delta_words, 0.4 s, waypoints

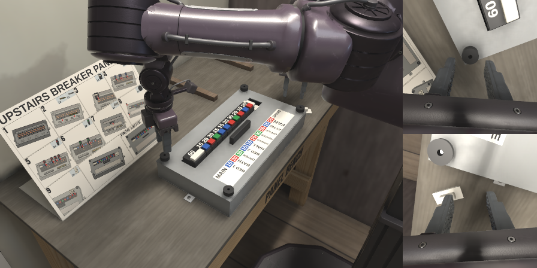R 295 662 973, -1 100 0, -97 -1 24, 42. L -106 625 695, 0 100 1, 44 1 -90, 38. Base. Camera 1572, -1 65 76, 100 1 0

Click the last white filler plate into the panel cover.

R right 50 down 24 away 12 ccw 12 open 6 L left 1 tipaway 0 B501499500
